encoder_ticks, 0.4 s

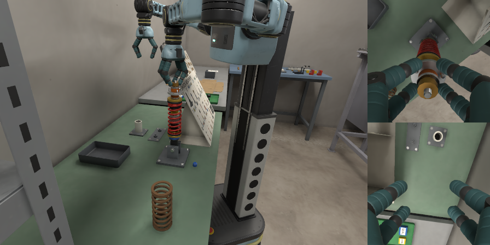R joints 116 70 -106 122 -78 92 -109, 396 -265 399, 0 0 -100, 94 -33 0, 50, tips 19 -33 131, 19 33 131, -19 33 131, -19 -33 131. L joints 94 35 -93 125 -88 87 -75, 343 65 337, 0 0 -100, -96 -26 0, 16, tips 18 16 131, 19 -15 131, -19 -21 132, -19 19 132. Torso joints 808. Base. Camera 550 828 511, -29 -87 -40, -95 31 3
3363,2842,846,3438,1156,3100,804,50,19,-33,131,19,33,131,-19,33,131,-19,-33,131,3121,2443,984,3471,1046,3040,1200,16,18,16,131,19,-15,131,-19,-21,132,-19,19,132,808,0,0,2048

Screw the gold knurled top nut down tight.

3365,2842,848,3437,1159,3103,803,50,19,-33,131,19,33,131,-19,33,131,-19,-33,131,3115,2451,994,3507,1050,3049,625,17,18,17,131,19,-17,131,-19,-13,130,-19,14,131,806,0,0,2048
